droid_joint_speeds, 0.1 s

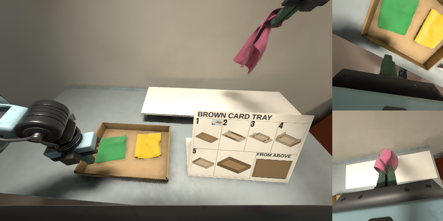R joints 147 43 -104 65 95 -76 23, 661 -381 501, 61 -2 -79, -2 -100 0, 3. L joints 133 63 -120 140 -90 77 -93, 321 257 172, 0 0 -100, 22 -98 0, 0. Torso joints 458. Base. Head 0 46. Camera 162 -1 576, 70 0 -72, 0 -100 0

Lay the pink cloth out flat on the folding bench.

[-0.01, 0.01, 0.00, -0.01, 0.00, 0.01, -0.02, 0.95, 0.00, -0.03, 0.01, 0.00, 0.01, 0.00, 0.02, 1.00, 0.000, 0.010, 0.145, 0.00, 0.00, 0.00]
